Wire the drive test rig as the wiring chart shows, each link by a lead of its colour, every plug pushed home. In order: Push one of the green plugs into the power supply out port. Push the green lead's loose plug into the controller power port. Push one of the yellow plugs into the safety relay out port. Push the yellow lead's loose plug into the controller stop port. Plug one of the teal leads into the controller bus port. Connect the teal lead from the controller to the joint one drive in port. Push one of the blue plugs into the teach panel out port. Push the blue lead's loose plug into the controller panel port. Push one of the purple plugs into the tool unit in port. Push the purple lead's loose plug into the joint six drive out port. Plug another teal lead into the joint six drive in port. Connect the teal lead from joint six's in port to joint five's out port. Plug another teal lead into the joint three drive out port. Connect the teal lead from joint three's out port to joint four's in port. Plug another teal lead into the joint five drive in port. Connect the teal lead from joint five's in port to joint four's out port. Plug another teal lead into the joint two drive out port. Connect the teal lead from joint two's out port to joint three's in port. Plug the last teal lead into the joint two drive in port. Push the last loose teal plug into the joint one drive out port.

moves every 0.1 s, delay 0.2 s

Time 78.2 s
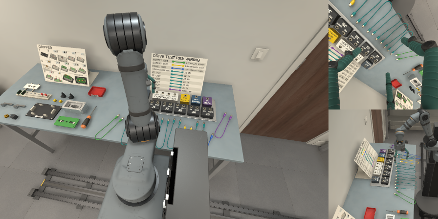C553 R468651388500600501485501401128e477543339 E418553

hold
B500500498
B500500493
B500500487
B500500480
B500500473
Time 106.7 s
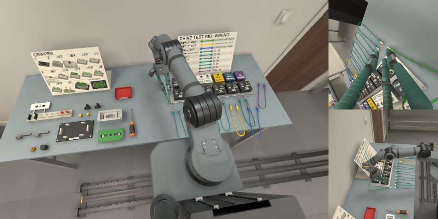C562 R507698386524583449404528500025e507608376 E492562

R500513500e501513500
R500520500e500520500
R500524500e500523500
R500523500e500522500
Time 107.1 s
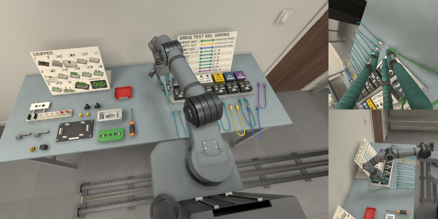C562 R507699386524583449404528500025e508609376 E492562

R500520500e499521501
R500519500e499519501
R500516500e500517500
R500509500
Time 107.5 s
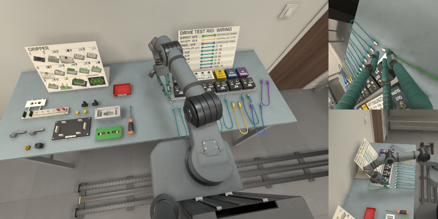C562 R507700386524583449404528500025e508610376 E492562

Re500502500
hold
hold
hold
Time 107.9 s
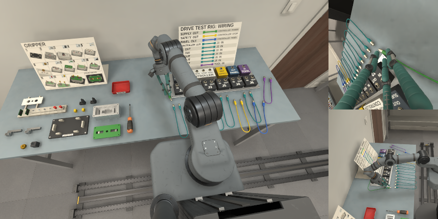C562 R507698386524583449404528500025e508608376 E492562

R502504496501499501500
R503508491
R504509491502499501500
R503508494502499501500
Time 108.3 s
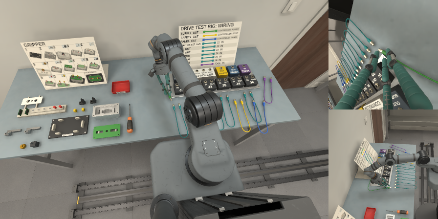C562 R507698386524583450404528500025e508606375 E492562

R502506497
R500504498
R498503497
R496503496500500501500
